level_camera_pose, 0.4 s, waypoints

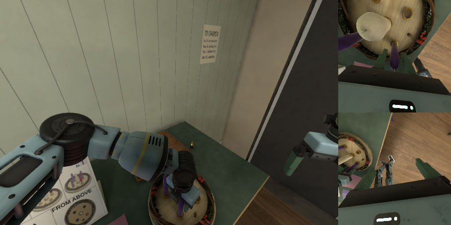R 391 311 214, 0 100 0, 95 0 -30, 110. L 46 533 255, 1 100 0, 72 -1 -69, 39. Base. Head 0 29. Camera 663, 0 48 88, 100 0 0
R598578304500600500595500470110 L512633314501600500572499431039 B500500500 E500500

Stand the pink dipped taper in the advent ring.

L512633314501600499572499431044
